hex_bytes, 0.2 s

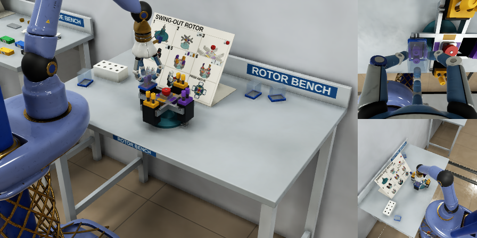R -128 783 1554, 2 100 3, 41 2 -91, 41, tips 0 -29 145, 25 16 146, -23 13 145. Base. Camera 943, 0 53 85, 100 1 0

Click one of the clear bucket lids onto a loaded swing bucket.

7F9803806800800800D13800800800800800800800800800800800800
